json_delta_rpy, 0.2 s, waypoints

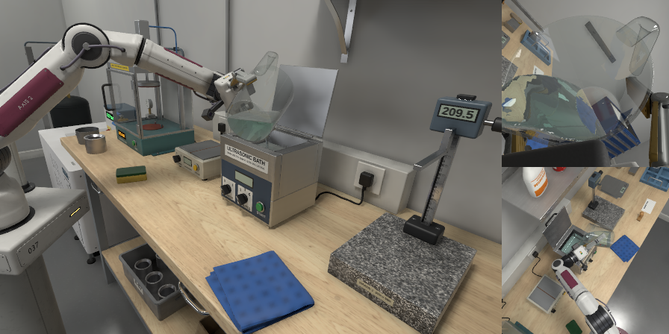R 709 12 318, 47 -88 -1, -39 -22 90, 112. Camera 715 -617 437, -3 92 -39, 100 5 4

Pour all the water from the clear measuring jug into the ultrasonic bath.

{"arm": {"position": {"x": 0.9, "y": 5.0, "z": 3.1}, "rotation": {"roll": -4.6, "pitch": 1.4, "yaw": 0.0}, "grip": 0.62}}
